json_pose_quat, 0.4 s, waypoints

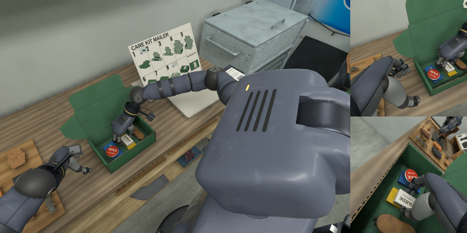R 536 -17 851, 0 0 -100, 5 100 0, 30, tips 14 23 124, 24 68 125, 6 68 125, -10 43 56, -22 42 51. L 483 173 981, -4 -41 -91, -100 8 1, 62, tips 15 -8 124, 21 -85 126, 4 -85 125, -13 -86 121, -28 -88 109. Base. Camera 83 173 1578, 42 -47 -78, -72 -70 4
{"right": {"position": [0.536, -0.017, 0.851], "rotation": [0.000, -0.023, -1.000, -0.001], "gripper": 0.030, "thumb": [0.014, 0.023, 0.124], "index": [0.024, 0.068, 0.125], "middle": [0.006, 0.068, 0.125], "ring": [-0.010, 0.043, 0.056], "little": [-0.022, 0.042, 0.051]}, "left": {"position": [0.483, 0.173, 0.981], "rotation": [0.156, 0.663, -0.719, 0.139], "gripper": 0.062, "thumb": [0.015, -0.008, 0.124], "index": [0.021, -0.085, 0.126], "middle": [0.004, -0.085, 0.125], "ring": [-0.013, -0.086, 0.121], "little": [-0.028, -0.088, 0.109]}, "base": [0.000, 0.000, 0.000]}

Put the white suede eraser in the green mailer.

{"right": {"position": [0.536, -0.018, 0.912], "rotation": [0.002, -0.024, -1.000, 0.001], "gripper": 0.035, "thumb": [0.014, 0.022, 0.124], "index": [0.024, 0.071, 0.125], "middle": [0.006, 0.071, 0.125]}, "left": {"position": [0.483, 0.172, 0.981], "rotation": [0.155, 0.663, -0.719, 0.139], "gripper": 0.063, "middle": [0.004, -0.084, 0.125]}}
